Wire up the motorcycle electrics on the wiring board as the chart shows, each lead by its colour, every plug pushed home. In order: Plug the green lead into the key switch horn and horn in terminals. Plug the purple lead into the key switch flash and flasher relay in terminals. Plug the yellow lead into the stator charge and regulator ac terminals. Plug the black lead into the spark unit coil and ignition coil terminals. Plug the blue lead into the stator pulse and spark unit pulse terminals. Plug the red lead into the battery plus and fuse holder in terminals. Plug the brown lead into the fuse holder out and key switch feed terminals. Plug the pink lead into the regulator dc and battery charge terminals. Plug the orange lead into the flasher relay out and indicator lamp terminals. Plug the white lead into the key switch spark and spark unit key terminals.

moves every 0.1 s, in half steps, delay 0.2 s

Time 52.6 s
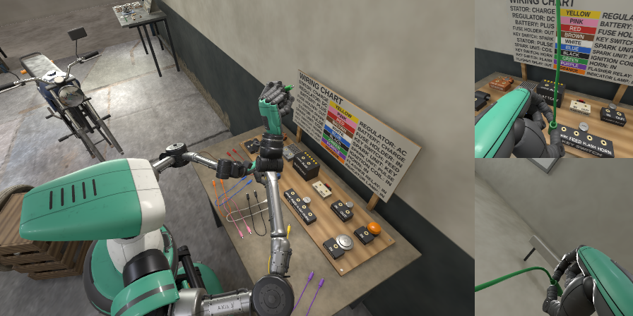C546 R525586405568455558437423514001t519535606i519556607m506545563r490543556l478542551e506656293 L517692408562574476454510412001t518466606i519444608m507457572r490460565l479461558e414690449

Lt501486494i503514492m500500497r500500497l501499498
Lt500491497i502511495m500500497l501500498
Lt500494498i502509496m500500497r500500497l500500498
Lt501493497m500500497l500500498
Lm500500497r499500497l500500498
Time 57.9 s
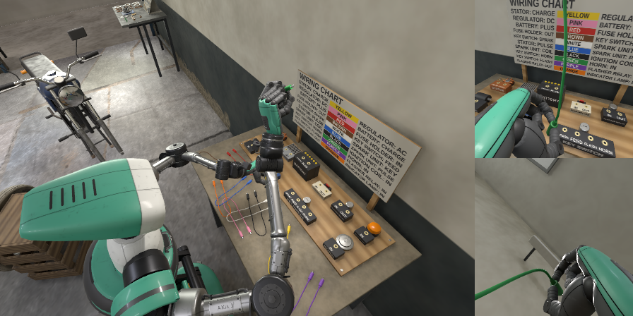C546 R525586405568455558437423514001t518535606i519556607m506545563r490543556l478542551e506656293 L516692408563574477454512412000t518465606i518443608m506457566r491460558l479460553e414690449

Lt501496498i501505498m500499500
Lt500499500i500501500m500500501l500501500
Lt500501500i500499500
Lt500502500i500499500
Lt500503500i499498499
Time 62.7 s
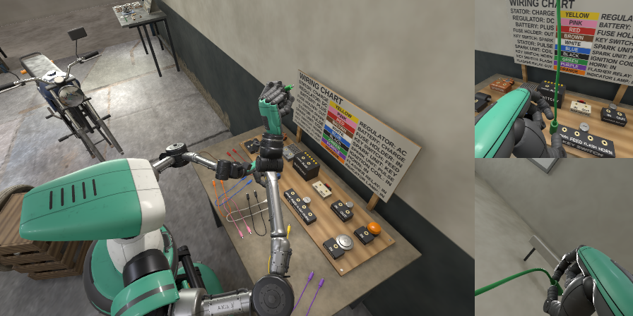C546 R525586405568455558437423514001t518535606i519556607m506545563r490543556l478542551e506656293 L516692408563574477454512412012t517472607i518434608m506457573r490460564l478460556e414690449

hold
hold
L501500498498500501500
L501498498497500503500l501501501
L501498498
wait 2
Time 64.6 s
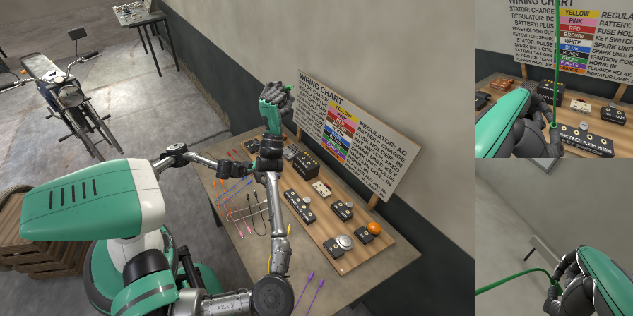C546 R525586405568455558437423514001t518535606i519556607m506545563r490543556l478542551e506656293 L517692407562575476454510412001t517466606i518443608m506457572r490460565l479461558e415690449

Lm500500497r500500497l501499498
Lt502481489m500500497r500500497l501499498
Lm500500497r500500497l500500498
Lm500500497l500500498
L499500502i504517488m500500497r500499497l500500498
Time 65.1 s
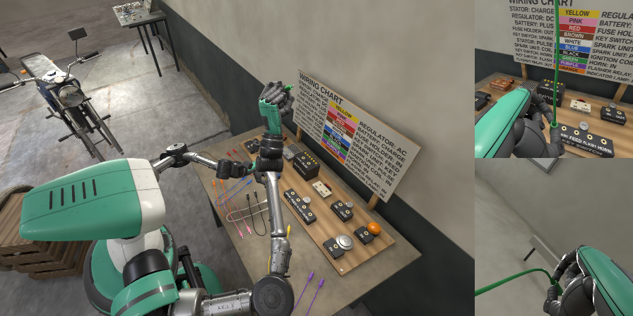C546 R525586405568455558437423514001t518535606i519556607m506545563r490543556l478542551e506656293 L517692408562575476454510412001t518466606i518444608m507457568r490460561l479460555e415690449

hold
Lm500499498l500499499
hold
Lm500499499r500499499l500499499
hold
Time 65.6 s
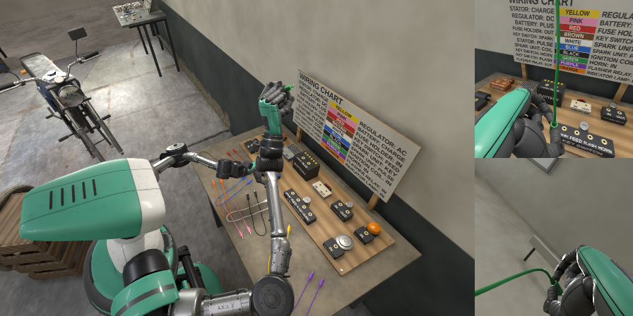C546 R525586405568455558437423514001t518535606i519556607m506545563r490543556l478542551e506656293 L517692408562575476454510412001t518466606i519444608m507456563r490459557l479459552e415690449

hold
Lr499499499
hold
hold
hold
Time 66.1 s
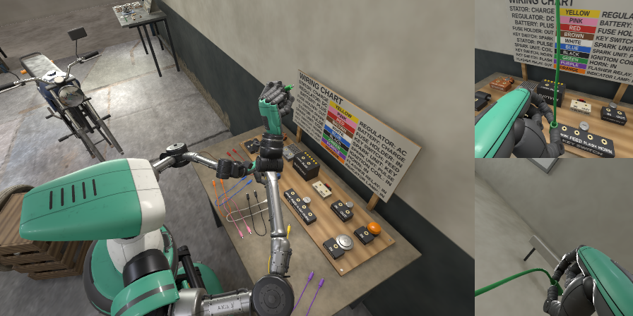C546 R525586405568455558437423514001t518535606i519556607m506545563r490543556l478542551e506656293 L517692408562575476454510412001t518466606i519444608m507455563r490458556l478459551e415690449

hold
hold
hold
L499494498
L499490498498500499500
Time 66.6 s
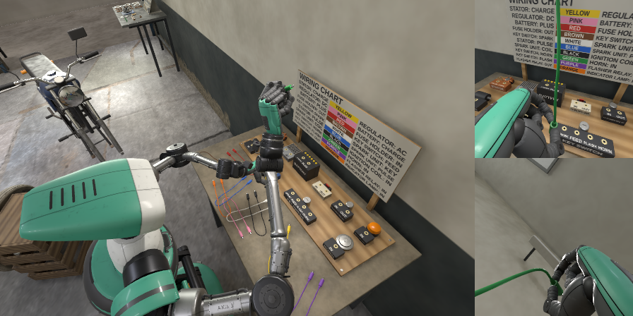C546 R525586405568455558437423514001t518535606i519556607m506545563r490543556l478542551e506656293 L517692408562575476454510412001t518465606i519444607m507455563r490458556l478459551e415690449

L502488501
R501500498502500501500 L506490508498496499500
R505510491504500507500 L513502514498494499500
R509522482507500514500 L516518517498490499500
R517536469508498523500 L522532518498488499500
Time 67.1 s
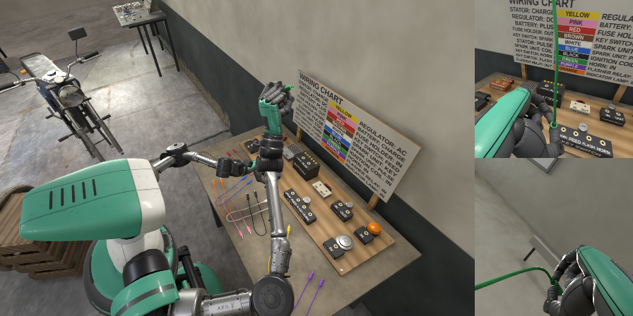C546 R525586404568455557438423514001t518535606i519556607m506545563r490543556l478542551e506657293 L517690408562574476455509411000t518465606i519444607m507455563r490458556l478459551e416690449

R521544460511498530500 L529534514498486499500
R527550453513498535500e503532468 L535536501496486499500
R528554452515500537500e501530465 L539536486496484499500
R530558452515500537500 L540536474496484499500
R530558450515500537500 L539532465496484499500
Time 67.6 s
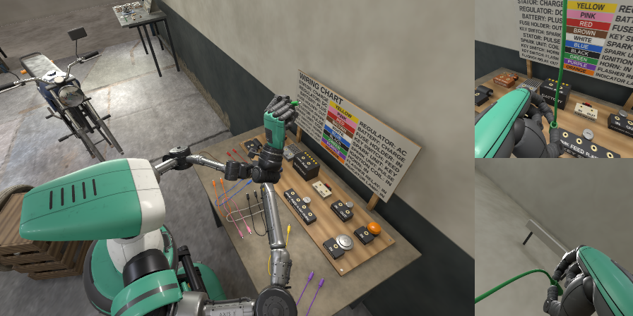C546 R530596396576465555455411507001t518535606i519556607m506545563r490543556l478542551e507663287 L524697412564574480464507407000t518465606i519444607m507455563r490458556l478459551e419692446

R530556450515498537500 L538528460496486499500e549506457
R526556449515498537500 L537526456498486499500e547504455
R524556450515498537500 L537524456498486499500e547504450
R524554450515500537500 L535526454496486499500e543506447
R526554449514500539500 L535526456496488499500
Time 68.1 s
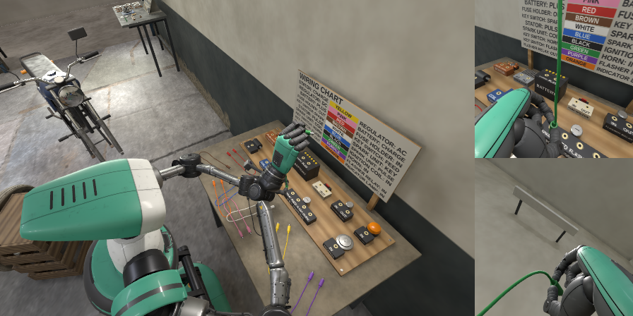C546 R538611384583485554486401494000t518535606i519556607m506545563r490543556l478542551e506672278 L534705404567573487476504403001t518465606i519444607m507455563r490458556l478459551e431695435

R528554450512500539500e490516460 L535526456496488499500
R528554450513498537500e488512460 L536526458496488499500
R530554450515498537500e486512459 L538526460498488499500
R532554451515498537500 L537530469498490499500
R534554449515500537500 L535532476498492499500
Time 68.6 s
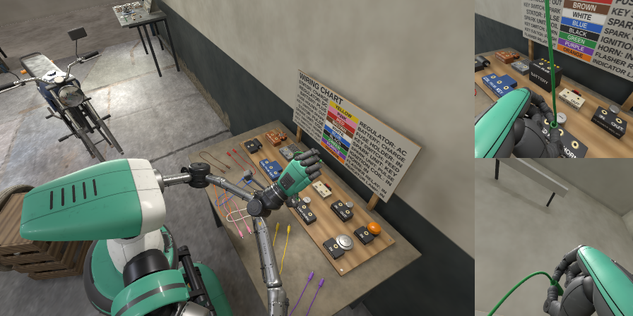C546 R545626371584506554519403483000t518535606i519556607m506545563r490543556l478542551e504677269 L543712393569572492487501401001t518465606i519444607m507455563r490458556l478459551e441697422

R534558451512500539500 L530538489498494499500
R532556451512500539500 L524534502
R530556450514498539500 L518530509
R530556450515498537500e476496452 L514524508
R530560452515498537500e475494454 L511518505
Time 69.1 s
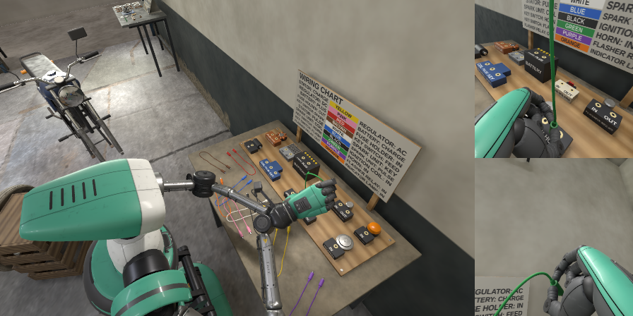C546 R554643357577528558552420471000t518535606i519556607m506545563r490543556l478542551e498681256 L553721389569572495494500400001t518466606i519444607m507455563r490458556l478459551e446697410

R530564456513500537500e476494458 L509512505
R528576464512498539500
R528584472512498539500
R526598482515498537500
R523604492513500535500
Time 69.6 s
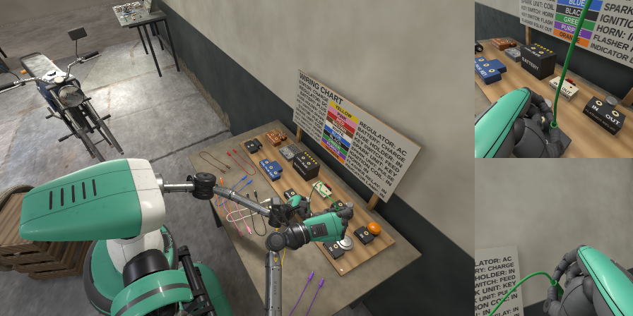C546 R561661347563544564575445463000t518535606i519556607m506545563r490543556l478542551e492680246 L555725390569572495494500400001t518466606i519444608m507455563r490458556l478459551e446697409

R518610503512500532500
R514612510511498530500e498516501
R508612515511498528500e498520506
R506610516509500527500t503517492e501526511
R507610519508500525500
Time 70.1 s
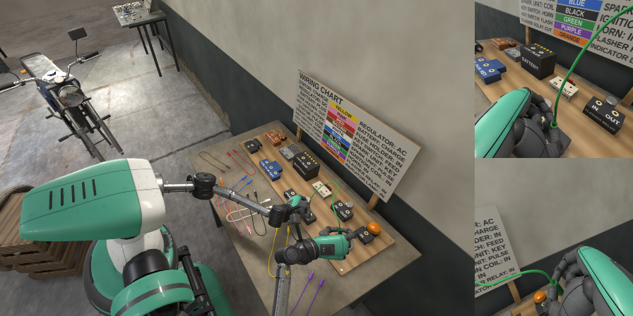C546 R565686347550552569587471460000t518535606i519556607m506545563r490543556l478542551e490684245 L555725390569572495493500400001t518466606i519444608m507455563r490458556l478459551e446697409

R513606520506498522500
R518592517506498516500
R521578516505500512500
R523562515502500507500 Lt502481487i504517489r500499500
R525548515
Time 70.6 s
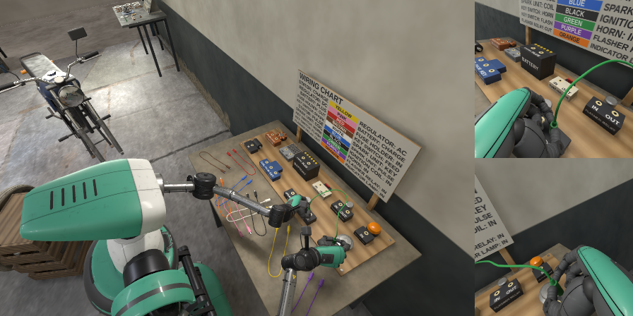C546 R569715352537556574591493460001t518535606i519555607m506545563r490543556l478542551e491694250 L555725390569572495493500400001t518466606i519444608m507455563r490458556l478459551e446698409

R522532510e507510521
R515520506
R507508504
hold
hold
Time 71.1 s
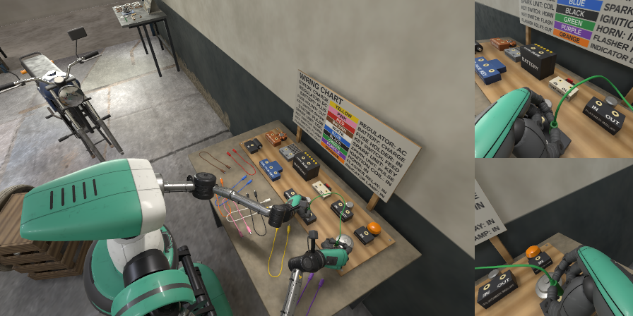C546 R574724355536557574591495460001t518535606i519555607m506545563r490543556l478542551e492697255 L555725390569572495494500400001t518466606i518444608m507455563r490457556l478459551e446698409

hold
R504504509499500496500 L508504500504500501500e507488496
R507510519498500493500 L516508502506500500500e511482489
R505514518497500495500 L514508502e511484491
R504508507 L506506502502500501500e505488497
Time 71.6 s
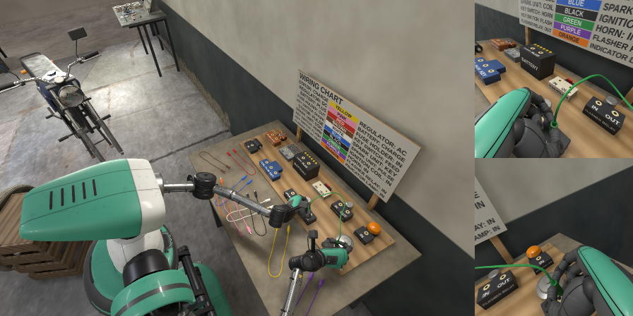C546 R574726357537556574591493460001t518535606i519555607m506545563r490543556l478542551e492698257 L556726390569572497493502400001t518466607i518444608m507455563r490457556l478459551e448696408

R500508500 L500506500e503492503
R500506500 L500504500e503490503
R500508500 L500508500e503492503
R500508500 L499508502e501492502
Le499496502
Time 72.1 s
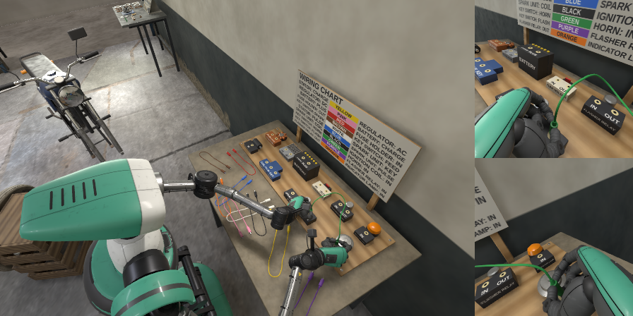C546 R575728358538557573591491460001t518535606i519555607m506545563r490543556l478542551e493700259 L557728390569572498493503400001t518466607i518443608m507455563r490457556l478459551e449693408

L500504500
hold
hold
hold
R499502498495502503500
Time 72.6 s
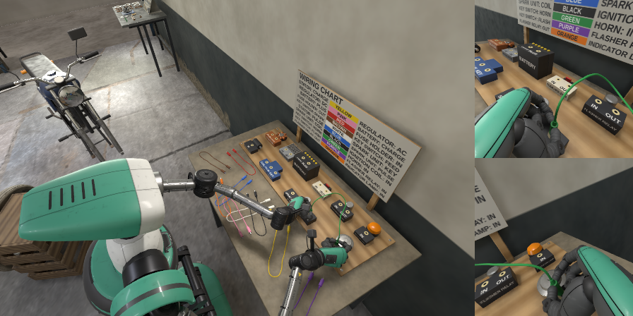C546 R575729358538556573591491460001t518535606i519556607m506545563r490543556l478542551e492700259 L557728390569572497494503400001t518466607i518443609m507455563r490457556l478459551e449693408

R498502493488502505500
R496502493484502506500
R496502493483502508500
R497506495483502508500
R499510498485500508500
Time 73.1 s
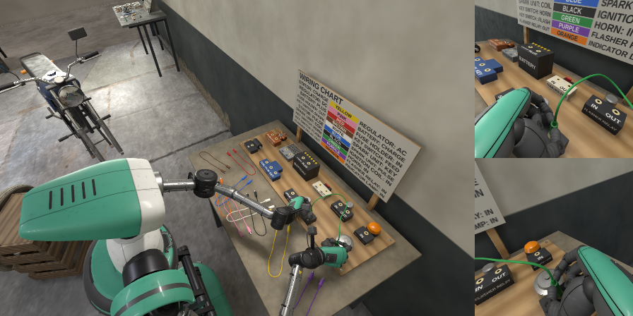C546 R575729357537563568591491459001t519535606i519556607m506545563r490543556l478542551e493699259 L557728390569572497494503400001t518466607i518443609m507455563r490457556l478459551e449693408

R499514498490500506500
R497516497
R496520499
R498522499
R498526499
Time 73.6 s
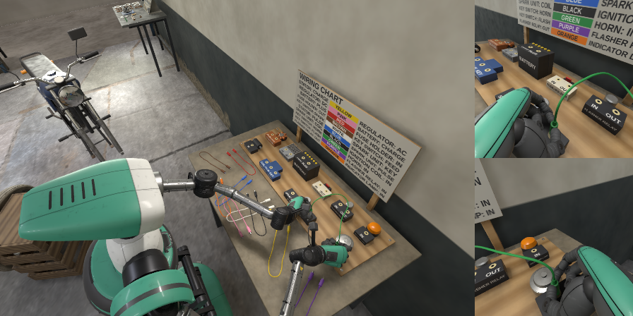C546 R575730356535569563591491460001t520535606i519556607m506545563r490543556l478542551e495697261 L557728390569572497494503400001t518466607i518443609m507455563r490457556l478459551e449693408

R498526499
Lt500481488i504518487
hold
hold
hold
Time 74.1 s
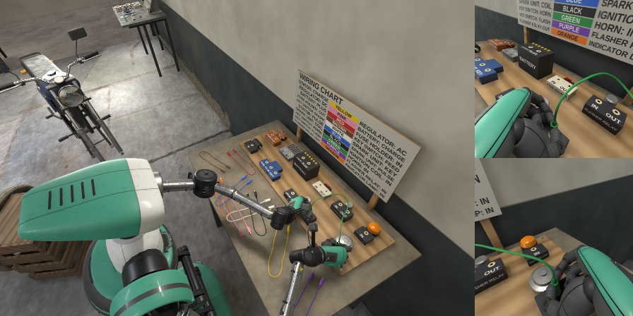C546 R575731356535569563591490460000t521535606i519556607m506545563r490543556l478542551e494698261 L557728390569572497494503400001t518466607i519443609m507455563r490457556l478459551e449693408

L502504499
L503506497e504494501
L501508496e503490503
L501512498e503492503
Rt499518489i503483489 L502516501e500498500
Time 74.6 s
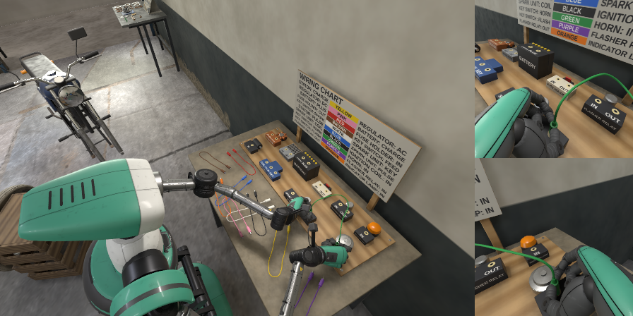C546 R575731356535569563591490460000t521535606i519556607m506545563r490543556l478542551e494698261 L557728390569572497494503400001t517465606i519443609m507455563r490457556l478459551e449692408

L502520499
L501522498
L501524498
L502522499
L500524500
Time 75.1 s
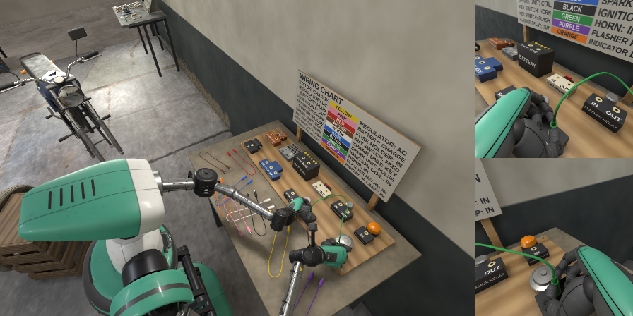C546 R575732356535569563591490460000t521536605i519557607m506545563r490543556l478542551e495698261 L557730390570572497493503400001t517465606i519443609m507455563r490457556l478459551e449691408

Lt503483490
L500522500
hold
hold
R499512498t499513494i502486492 L501512498t501486493i502515490
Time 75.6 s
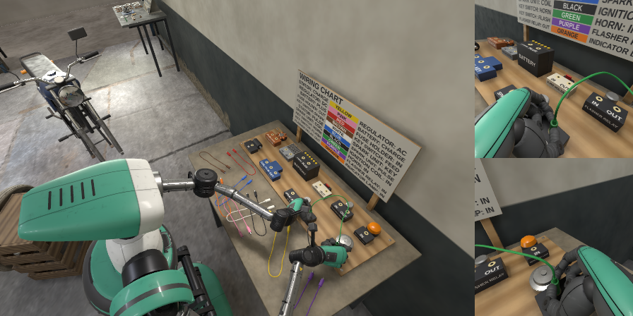C546 R575732356535569563591490460000t521536605i519557607m506545563r490543556l478542551e495698261 L557731390570572497493503400001t518465605i519442609m507455563r490457556l478459551e449692408

R499504498t500504498i501495498 L501504498t500495498i500506497
R498498499t500499500i499500500 L502498499t500501500i499500500
R499492498t500499500i500501500 L501492498t499502500i499499500
R492488490t500498501i500502500e500486485 L488486499t500503501i500498500
R487480480501500498500t500498499i500502499 L475480501501500498500t500503501i500498500
